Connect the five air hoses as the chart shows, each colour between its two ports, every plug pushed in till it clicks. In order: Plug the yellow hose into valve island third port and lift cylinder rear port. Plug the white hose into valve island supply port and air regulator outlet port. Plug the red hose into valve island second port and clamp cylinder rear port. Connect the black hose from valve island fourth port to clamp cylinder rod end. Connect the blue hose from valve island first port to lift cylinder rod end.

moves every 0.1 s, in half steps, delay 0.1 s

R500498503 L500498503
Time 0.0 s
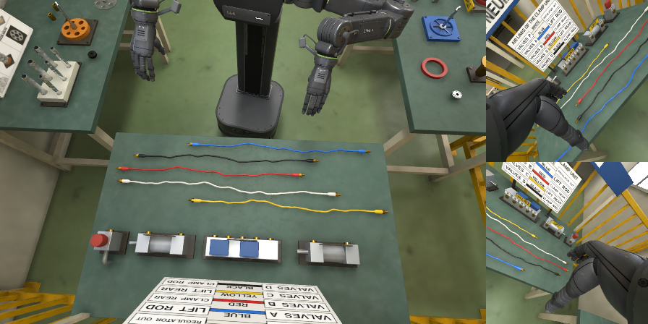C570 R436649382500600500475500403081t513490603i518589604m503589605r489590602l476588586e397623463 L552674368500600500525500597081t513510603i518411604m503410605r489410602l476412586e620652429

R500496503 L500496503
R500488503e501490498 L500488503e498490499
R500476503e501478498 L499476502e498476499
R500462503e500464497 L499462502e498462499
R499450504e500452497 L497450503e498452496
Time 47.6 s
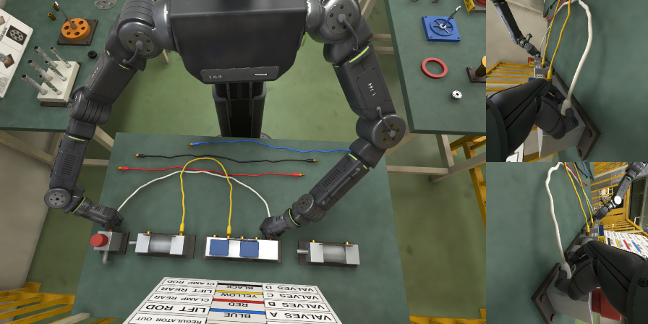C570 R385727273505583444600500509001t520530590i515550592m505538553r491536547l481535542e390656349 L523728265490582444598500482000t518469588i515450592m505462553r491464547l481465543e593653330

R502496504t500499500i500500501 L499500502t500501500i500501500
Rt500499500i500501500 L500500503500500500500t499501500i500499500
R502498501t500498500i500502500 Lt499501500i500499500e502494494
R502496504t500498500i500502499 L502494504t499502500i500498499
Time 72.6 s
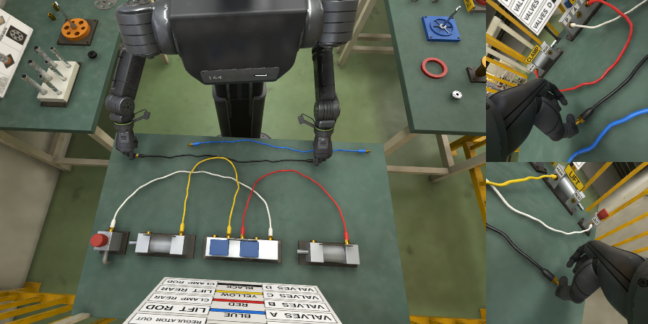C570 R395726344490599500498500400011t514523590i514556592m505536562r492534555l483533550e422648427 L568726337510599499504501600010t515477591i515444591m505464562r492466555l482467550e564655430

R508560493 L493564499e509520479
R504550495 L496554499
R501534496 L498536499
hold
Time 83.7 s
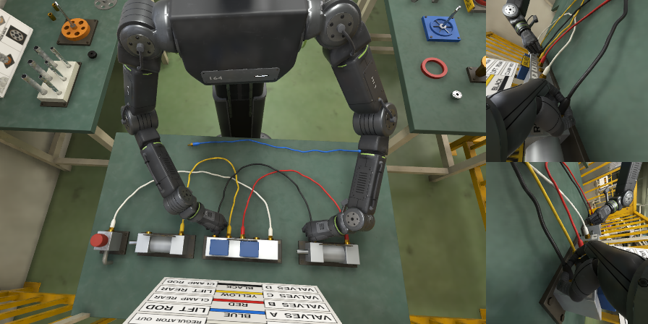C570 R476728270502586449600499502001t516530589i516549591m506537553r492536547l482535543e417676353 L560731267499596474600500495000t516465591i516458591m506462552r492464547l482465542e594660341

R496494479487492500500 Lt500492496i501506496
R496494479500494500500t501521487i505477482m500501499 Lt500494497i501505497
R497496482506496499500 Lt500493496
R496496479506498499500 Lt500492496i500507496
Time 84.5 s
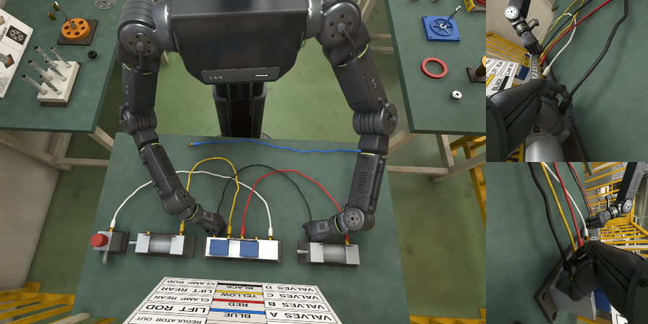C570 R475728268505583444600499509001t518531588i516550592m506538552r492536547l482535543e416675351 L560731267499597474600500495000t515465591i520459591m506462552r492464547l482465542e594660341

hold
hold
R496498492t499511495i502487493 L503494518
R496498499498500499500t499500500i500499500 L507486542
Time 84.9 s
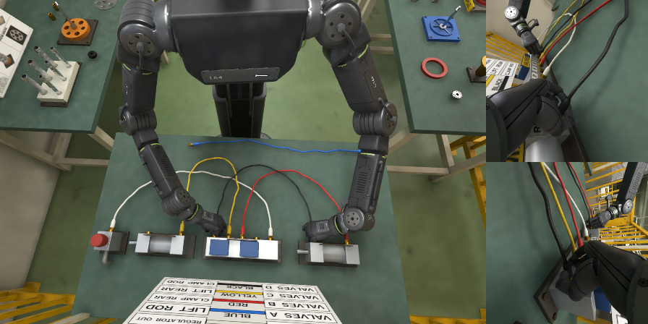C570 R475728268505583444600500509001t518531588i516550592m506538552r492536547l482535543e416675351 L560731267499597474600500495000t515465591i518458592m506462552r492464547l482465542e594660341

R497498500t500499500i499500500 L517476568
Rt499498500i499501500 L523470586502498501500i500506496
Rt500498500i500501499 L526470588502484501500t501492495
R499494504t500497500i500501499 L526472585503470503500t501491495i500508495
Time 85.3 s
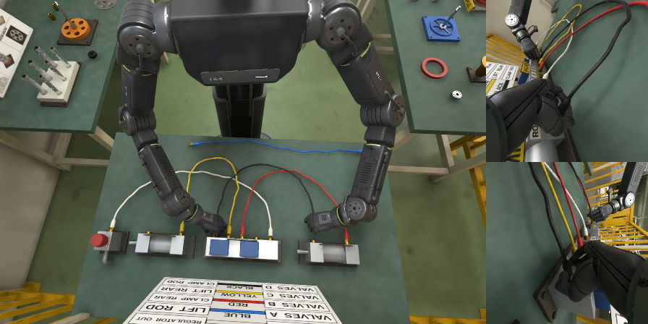C570 R475728267506583444600499509005t518528588i515552592m506538552r492536547l482535543e416675351 L563727277499597474600500496000t515465591i516458592m506462552r492464547l482465542e604657353

R499476507502500501500t500496501i500503499 L525478577505460504500t501490494
R500456513506502499500t500497500 L527480571505456504500
R501444518516506500500t500500499 L530484568505454504500e547448563
R500442523526510500500t499500500i500502500m500499504r500500502l500499501 L531486566505452504500t501491495e546440558
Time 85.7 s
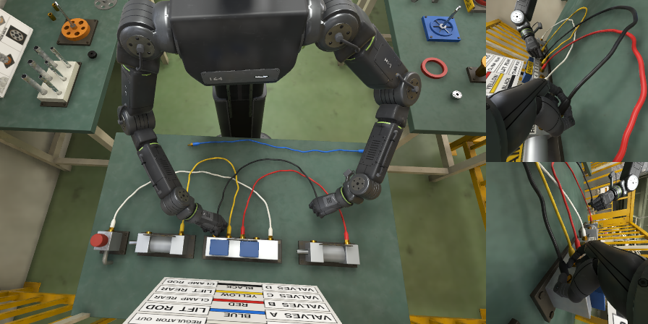C570 R475724268505583445600499509009t518525589i515555591m506538552r492536547l482535543e415675352 L567724288503597476599501514000t515465591i518458592m506462552r492464547l482465542e611652363

R501442527533514501500t497499501m500499505r500499503l501498503 L533488565505452504500l500500501
R502444530537516502500t497498502i499500500m500500505r500499506l500498504 L533492565505452504500i500507495
R502448535537516502500m500500505r500499505 L535496564505454504500
R501456537536514500500m500500505 L537498566505454504500
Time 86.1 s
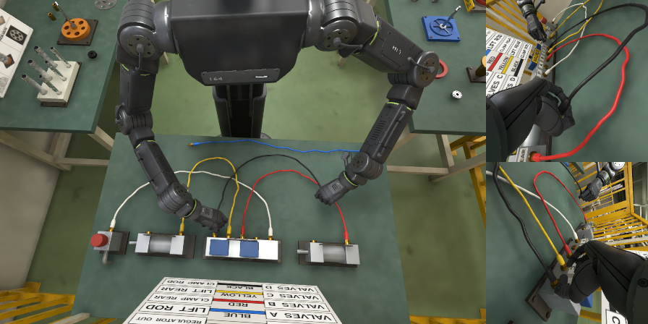C570 R476715273501592461600499501010t516524589i515556591m506537557r492535551l482533546e413674351 L574723300508598480590501544000t514465591i517458592m506462552r492464547l481465543e619639374

R499470527526510500500t499499501m500499504l500500501 L535502564505454504500
Rr500500502l500500501 L533504565505452504500t502490494i502508494
R498492506l500500501 L529508562505452504500
Rl501500501 L532514562505452504500
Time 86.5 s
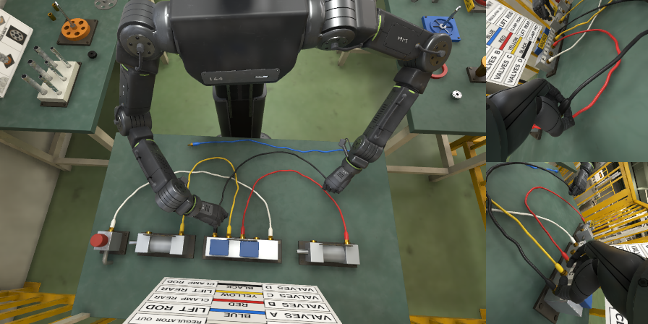C570 R476710277499596473600499495011t515523590i514556591m506537562r492534554l482533548e413673350 L579723309510598485578502563000t514465591i516458592m506462552r492464547l481465543e621634380

Rl501500502 L535524559506452502500
L536536555504452501500
L531548551506458499500
L526558544503466500500
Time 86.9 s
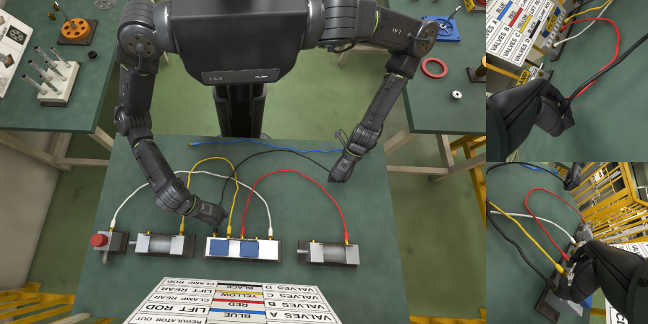C570 R476710277499597474600499495011t515523590i514556591m506536562r492534555l482533550e413673349 L585727319511599491556501583000t514465591i516458592m506462552r492464547l481465543e615640398

L516560534503478500500
L510554523i502508495
L503536513t501497498i501501498m500500502r500500501l500500501
L501518506t500509501i499488500m500501506r500502505l500501503
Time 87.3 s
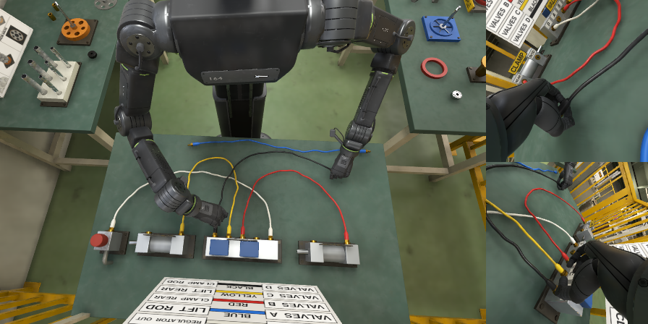C570 R476710277499596474600499495011t515523590i514556591m506536562r492534555l482533550e413673349 L588736324512599494546500589000t514465591i516458592m506462552r492464547l481465543e610645402

L500506503t499517500i497479500m500500506l500501504
Lt499519499i497481500m500501508r500502506l501502505
Lt499515499m500500506
Lt499507499r500500502l500500501
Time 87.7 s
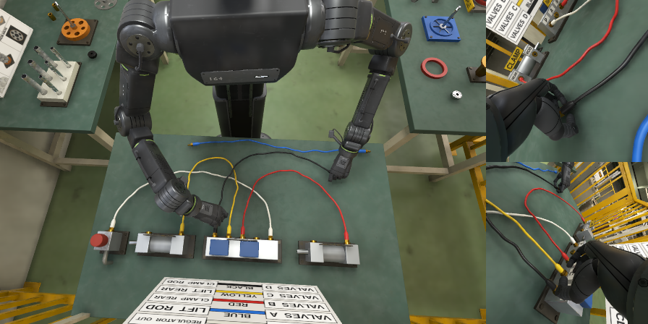C570 R476710277499596474600499495011t515523590i514556591m506536562r492534555l482533550e413673349 L588738325512599494545500589016t514480591i514440592m506463559r492466552l481466547e609646402

Lt500502500r500500502l500500501
L499496502t500499500
L499478502r500500501
L500458500500500503500l501500501
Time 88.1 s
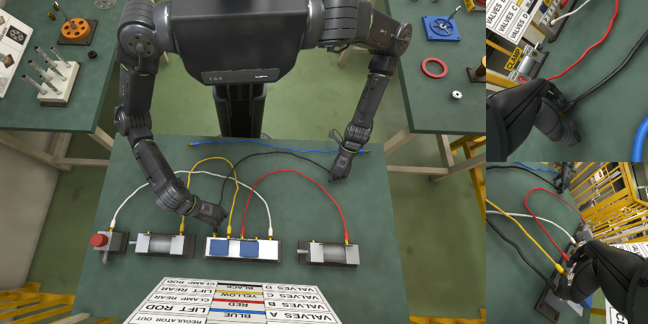C570 R476710277499596474600499495011t515523590i514556591m506536562r492534555l482533550e413673349 L588738325512599494545500589024t513486591i513436591m506463563r492466555l482467549e609646402

L507440498
L512434494502500504500t500498500i500503500
L512440494t501495500i501505500
L511450493502500504500
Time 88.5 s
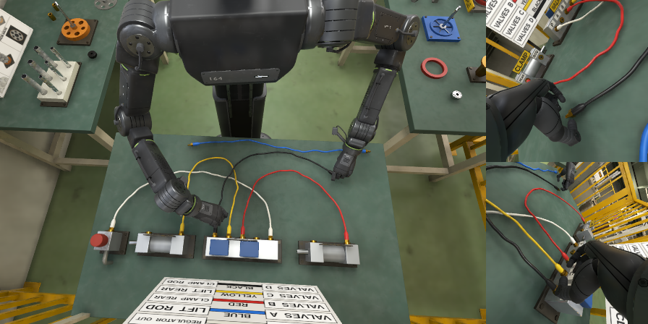C570 R476710277499596474600499495011t515523590i514556591m506536562r492534555l482533550e413673349 L589730324511599494545500589023t513485591i513437591m506463563r492466556l482467550e612640402

L505468497t500497500i500505500
L501482498t500498500i500504500
Lt500498500
Lt500497500
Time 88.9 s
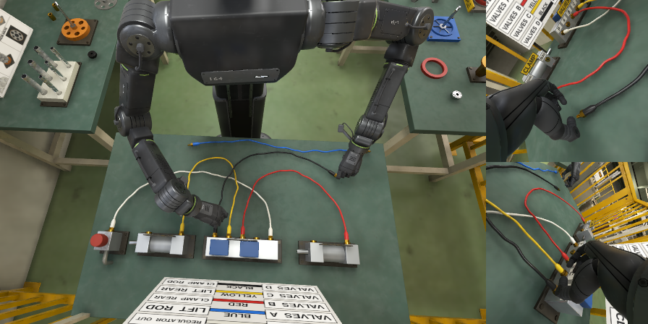C570 R476710277499596474600499495011t515523590i514556591m506536562r492534555l482533550e413673349 L591724323509599495545500589015t514481591i514443591m506463563r492466556l483467550e616634401

L499498502t500500499i500501500
Lt500498499i501504499m500501499r500500499l500500499
L492508504500508500500t500501500i500501500m500501500r500500499l500501500
L481526508500518500500t500497499i500503499m500500499l500500499
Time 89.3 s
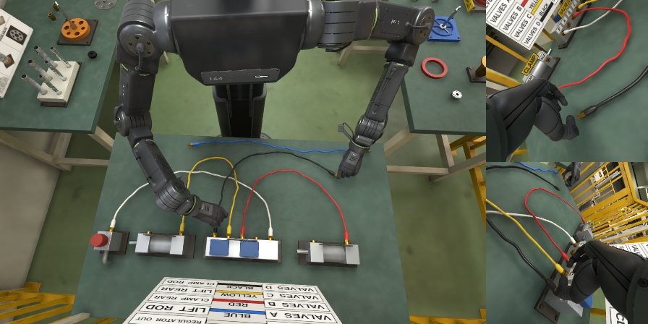C570 R476710277499596474600499495011t515523590i514556591m506536562r492534555l482533550e413673349 L591724323509599495545500589011t514478590i515446591m506463562r492466555l482467550e616634401

L474546510500526500500t500499501i499498501m499500500r500500501l500500501
L475560508500528500500r500500501
L485562506498522499500m500500501
L493556505i500499500
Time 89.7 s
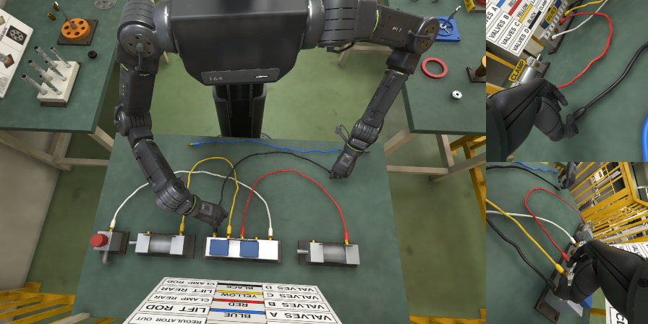C570 R476710277499596474600499495011t515523590i514556591m506536562r492534555l482533550e413673349 L587733324508599494558500581010t514477591i514445592m505464562r492466556l482467550e618636392

L499542504
L499524504500502500500
hold
hold
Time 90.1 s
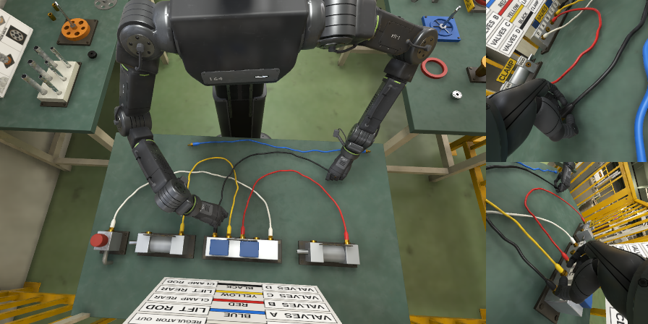C570 R476710277499596474600499495011t515523590i514556591m506536562r492534555l482533550e413673349 L587738325508599493560500580010t514477591i514444592m505463563r492466556l482467550e618638390

hold
L499500502
Lt501495499i501505500
hold
Li500505500
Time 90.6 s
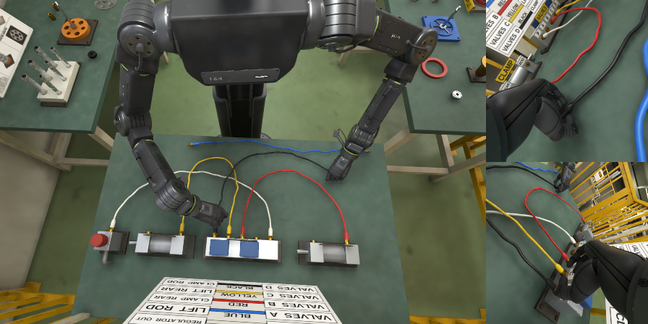C570 R476710277499596474600499495011t515523590i514556591m506536562r492534555l482533550e413673349 L587738325508599493560500580009t514476591i515445592m505463563r492466556l482467550e618639389

Lt500498500i500505500
Lt500502500i500501500
Lt500499498i501504498m500500498r500500498l500500498
Lt500494496i501506496m500500497
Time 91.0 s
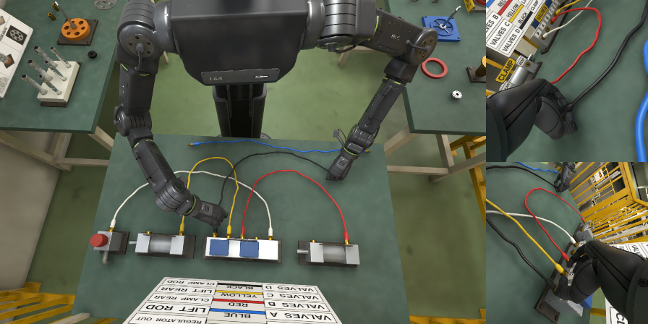C570 R476710277499596474600499495011t515523590i514556591m506536562r492534555l482533550e413673349 L587738324508599493560500580004t515474591i515449592m505463563r492466556l482467550e618639389

Lt501493496i501506496r500500497
Lt501492497i501507497m500500497l501500498
Lm500500497r500500498
Lr500500498l501500498
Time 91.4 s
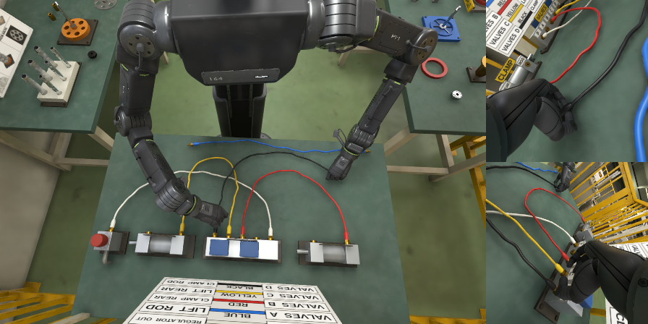C570 R476710277499596474600499495011t515523590i514556591m506536562r492534555l482533550e413673349 L587739325508599494560500580003t515473589i515451590m505463559r492466553l482467548e618639389

Li501507497m500500497r500500498l500500498
Lt501492497r500500498
hold
L497496500m500500498r500500498l500500498
L496480492500506500500
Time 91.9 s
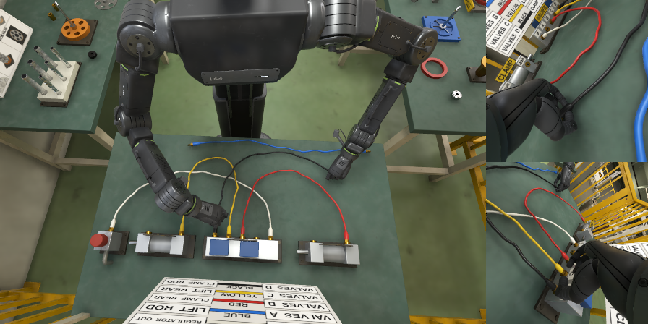C570 R476710277499596474600499495011t515523590i514556591m506536562r492534555l482533550e413673349 L587738325508599494560500580003t515472590i515451591m506463555r492467550l482467545e618639389

L492460481500512500500
L484444469498524499500m500499499r500499499l500499499
L475436461498534499500
L469436459497542497500
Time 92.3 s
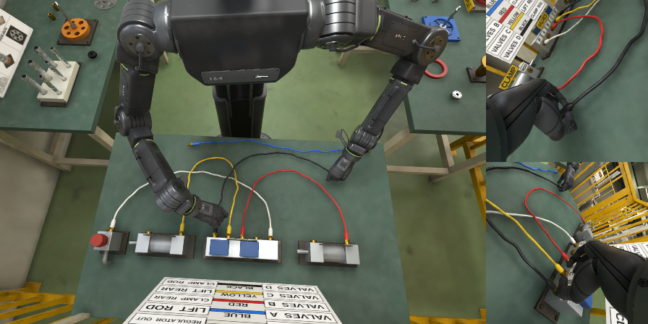C570 R476710277499596474600499495011t515523590i514556591m506536562r492534555l482533550e413673349 L585733321508599492566500575003t515472590i515451591m506463554r492466549l482466544e620635385

L466440460497546497500
L461446459497546497500m500500499r499499499l500499499
L451450455497548500500
L444458452497548500500
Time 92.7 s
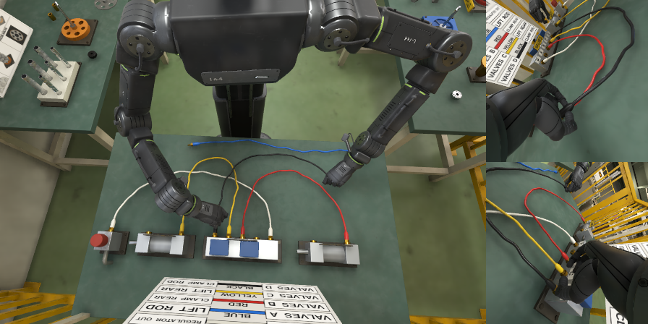C570 R476710277499596474600499495011t515523590i514556591m506536562r492534555l482533550e413673349 L579723313507599489585500553003t515472590i515451591m506462553r491465548l482465543e625626371

L439464445497548500500
L440472441497548500500
R499500502 L439482438497548500500
L442492438497548500500
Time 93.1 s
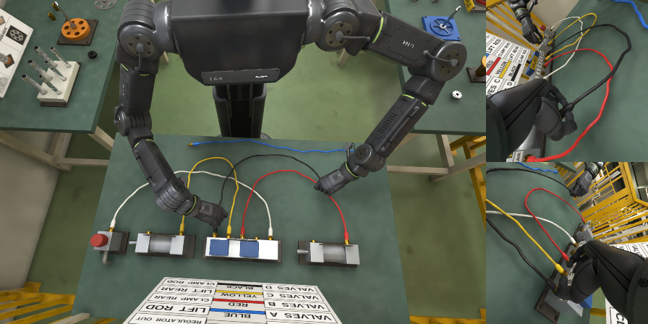C570 R476710277499596474600499495011t515523590i514556591m506536562r492534555l482533550e413673349 L570719305504599486595500532003t515472590i515451591m506462552r491465547l482465543e623630367

L445500438496548499500
L449510439496548499500
L454520440497544497500
L464528445498532499500
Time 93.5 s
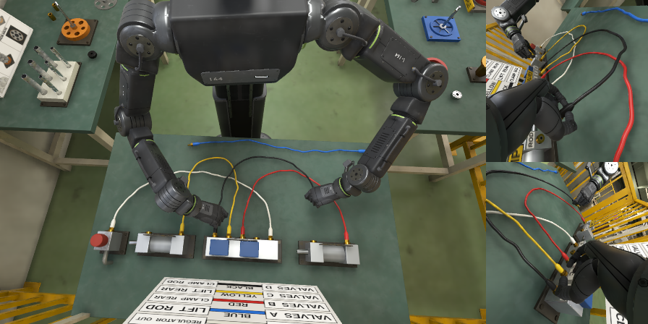C570 R476710277499596474600499495011t515523590i514556591m506536562r492534555l482533550e413673350 L562719294500599483600501505003t515472590i515451591m506462552r491465547l482465543e618640359

L477530456498518499500
L487522472
hold
L498504496
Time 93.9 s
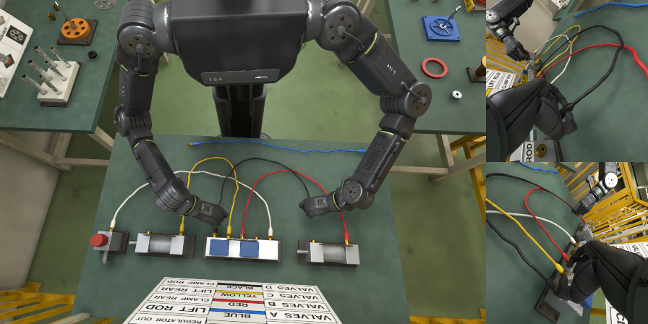C570 R476710277499596474600499495011t515523590i514556591m506536562r492534555l482533550e413673350 L558724287499599483600500494003t515472590i515451591m506462552r491465547l482465543e611648351

hold
hold
hold
L503508477497500500500
L508518455496500499500
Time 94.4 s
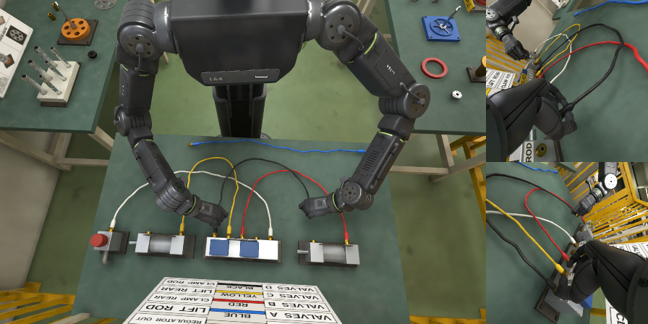C570 R476710277499596474600499495011t515523590i514556591m506536562r492534555l482533550e413673350 L558724287499599483600500494003t515472590i515451591m506462552r491465547l482465543e610649350

L512526438
L512528435496498499500
L509522438
L506516448496500499500
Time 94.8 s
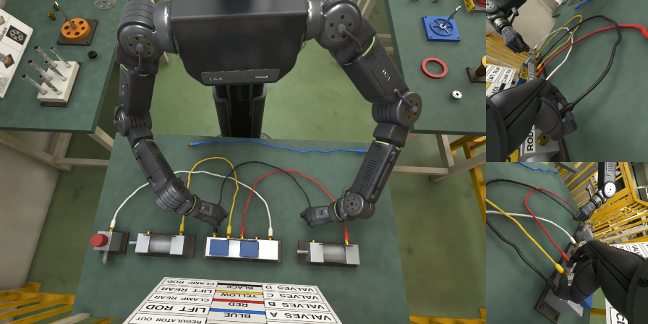C570 R476710277499596474600499495011t515523590i514556591m506536562r492534555l482533550e413673350 L560729277499598481600500495003t515472590i515451591m506462552r491465547l482465543e603653343

L501506460
L498502470497500500500
L497498475
L498498480
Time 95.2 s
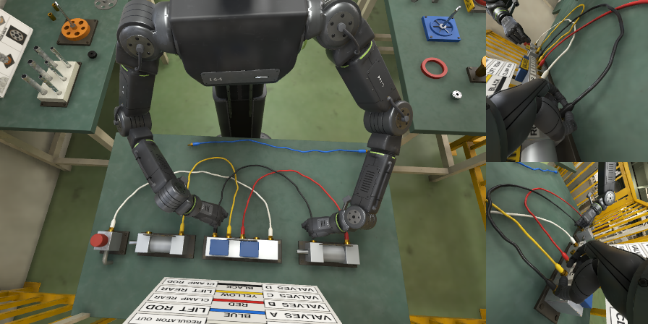C570 R476710277499596474600499495011t515523590i514556591m506536562r492534555l482533550e413673350 L560730270499598480600500495003t515472590i515451591m506462552r491465547l482465543e599654339

L498496486
L499496492
Lt500493497i502509496r500499499
hold
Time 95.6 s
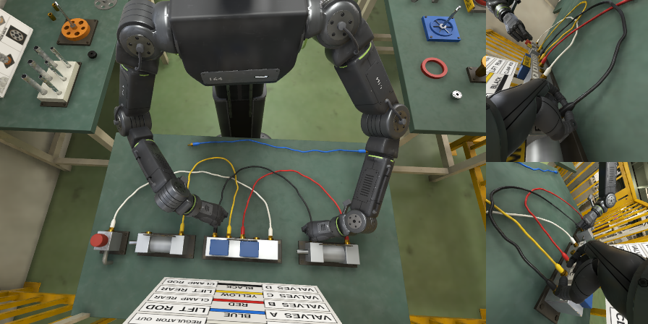C570 R476710278499596474600499495011t515523590i514556591m506536562r492534555l482533550e413673350 L560730268499598479600500495002t515472590i515451591m506462552r491465547l482465542e598655338

hold
L500494497496500499500t501486493i502514491m500500501r500500501l500500501
L500492497490500500500t502479487i504520484
L499490494484500500500t502477485i504522482
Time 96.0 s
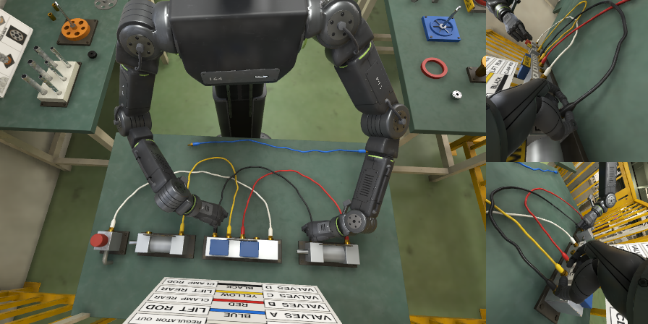C570 R476710278499596474600499495011t515523590i514556591m506536562r492534555l482533550e413673350 L560730268499598478600500495002t515472590i516451591m506462553r491464547l482465543e598655338

L499488494479500501500r500499500
L499490492475502503500i505522483
L500492490472504503500m500500499
L500494490468508502500t503478486r500500499
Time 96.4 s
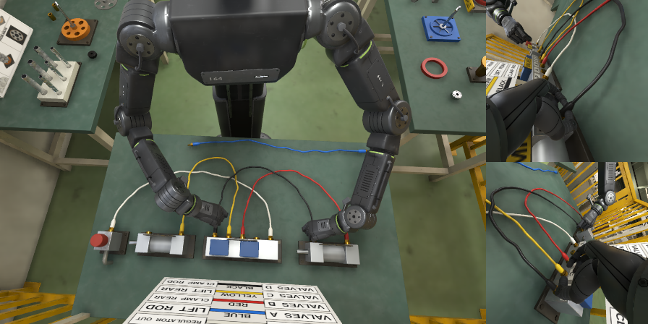C570 R476710278499596474600499495011t515523590i514556591m506536562r492534555l482533550e413673350 L560729267498595469600500494001t515471589i516451591m506462553r492464548l482465543e600655341

L500494490465510502500
L500494490461512504500
L500494487459512506500
L500496484466510504500
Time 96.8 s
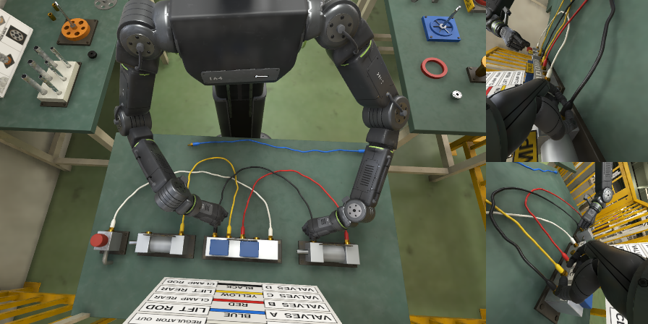C570 R476710278499596474600499495011t515523590i514556591m506536562r492534555l482533550e413673349 L560728266494587450599500488001t517470589i516451592m506462552r492464547l482465543e601657347

L501496480475508503500
L502496478489508501500t500479488i505523482l500500499
L500494477498506499500
L502494476504504498500t500479487
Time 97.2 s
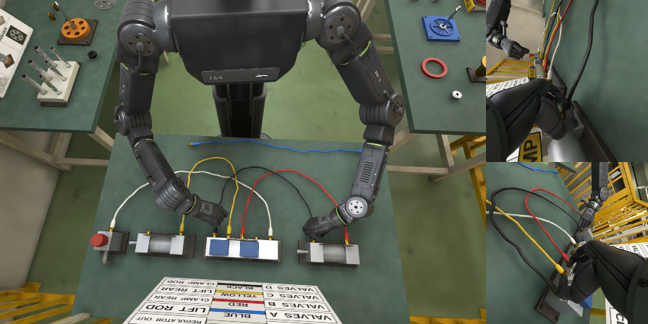C570 R476710278499596474600499495011t515523590i514556591m506536562r492534555l482533550e413673349 L560728264490580441599500483001t518470588i516451591m506462552r492464547l482465543e600659348

L502496476506502499500
hold
hold
hold
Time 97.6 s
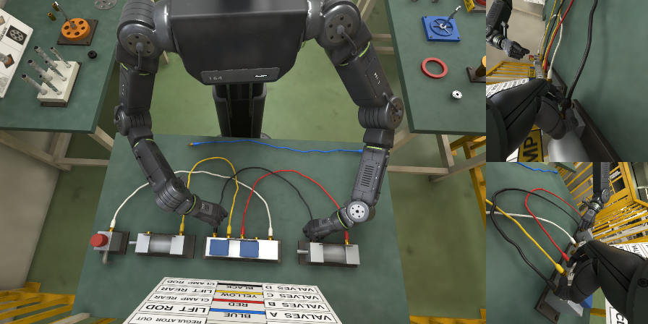C570 R476710278499596474600499495011t515523590i514556591m506536562r492534555l482533550e413673349 L560728263489582444598500481000t518470588i516451591m506462552r492464547l481465542e599659346

hold
hold
L501496486e488508498
Le475524506
Le460538511
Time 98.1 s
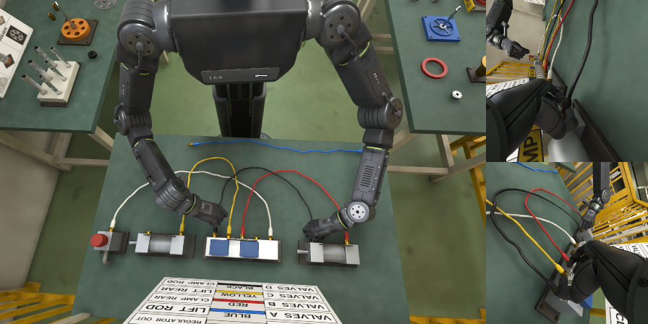C570 R476710278499596474600499495011t515523590i514556591m506536562r492534555l482533550e413673349 L560728263488582444598500480000t519469587i516451592m506462552r492464547l481465542e598660346

Le450546514
Le443548513
Le436546510
L502498488t499486493i503517490e437540508
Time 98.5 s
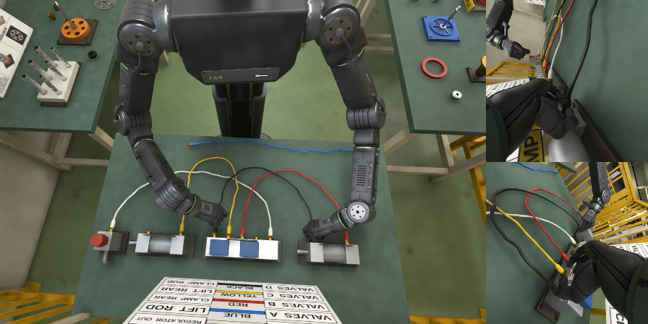C570 R476710278499596474600499495011t515523590i514556591m506536562r492534555l482533550e413673349 L560728263488582444598501480000t519469587i516450592m506462552r492464547l481465542e592666349

L500500497t500497498i501505498e456528510
L499502504t500501500i500500501e476516511
Lt499502500i500499500
Lt499502500
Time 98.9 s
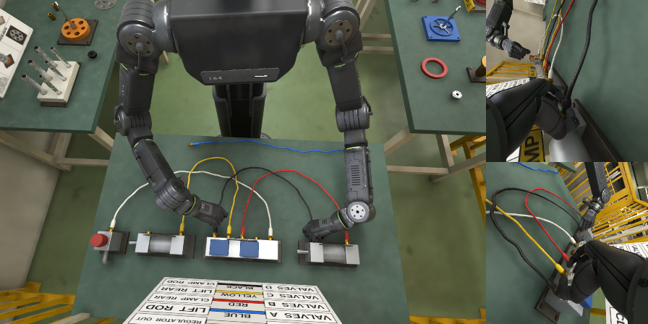C570 R476710277499597474600499495011t515523590i514556591m506536562r492534555l482533550e413673349 L560728263489582443598500481003t520471587i516449593m506462552r492464547l481465542e584671351

Lt500502501i500498499
R497496510500504500500 L502492510t498505501i499495499m500501502r500500501l500500501
R490492528501514498500 L508468522t497506502i499495499m500501506r500503503l500501503
R484490549503526497500 L518448535500496500500t496504502i499497500m500501507r500502505l501502505
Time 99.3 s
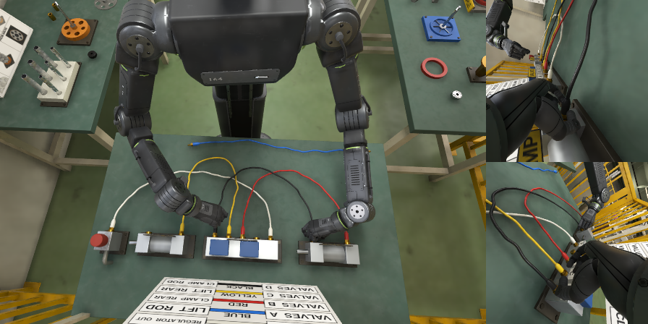C570 R476710278499597474600499494011t515523590i514556591m506536562r492534555l482533550e413673350 L560728263489582444598500481008t518475588i515445592m506463553r492464547l481465543e584671352

R480486563503534497500e488508578 L529438554505486504500t497501502m500501506r500501503l501501503
R478486569503538497500 L538442567508472506500m500500504r500500502
R476488571504540498500 L546450573511462509500r500499503l500500501
R476488571504542498500 L548458575512456510500m500499502
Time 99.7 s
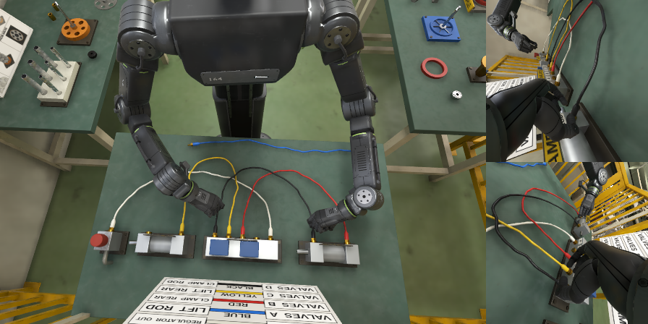C570 R472708289496597476596498473011t515523590i514556591m506536562r492534555l482533550e411674365 L566718273494583445600503493011t515477590i514444592m506464561r492466552l482466547e592670366

R475490570504542498500 L552466576512454510500l500500501
R476492568503540497500 L555470575511452512500r500500502l500500501
R475496570503540497500 L557474576511452512500l500500501
R475500570503540497500 L557478576512452510500l500500501
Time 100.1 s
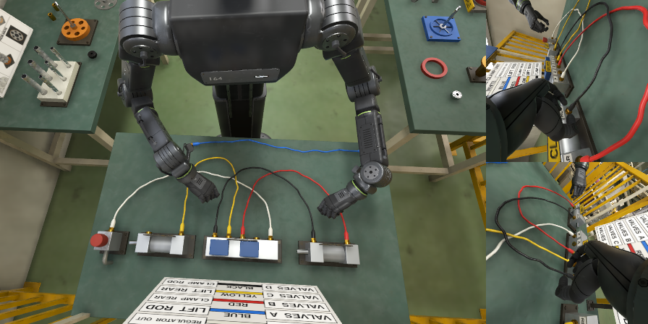C570 R468707300492598480587497452011t515523590i514556591m506536562r492534555l482533550e411673381 L575713285503587451598508520011t515477591i514444592m506463562r492465555l482467548e596667382

R476506568504540498500e536484609 L557482576512452510500r500501501l500500501e494482593
R477512564504542498500e544480605 L557484576512450510500
R477518561504542498500e550476604 L557486576512450510500l501500501
R474524561504542498500e551470603 L557486576512450510500
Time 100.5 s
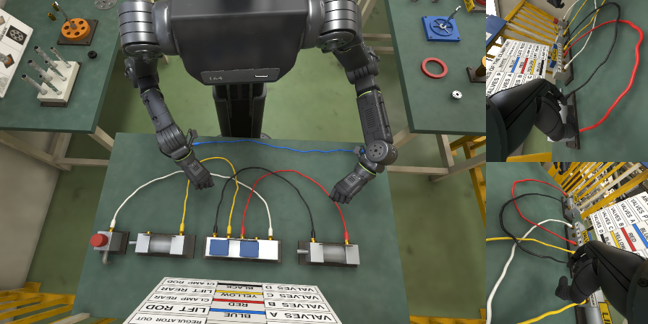C570 R465708309490598483576496435011t515523590i514556591m506536562r492534555l482533550e415671394 L583710296509590457590512543011t515477591i514444592m506463562r492466556l482467549e595665393

R473528563504540498500e555462601 L557490576512452510500
R472530567504540498500e559456599 L557494576512452510500
R472528570503540500500e550446594 L558498575514452508500
R471528574503542500500e533440586 L558500575514452508500
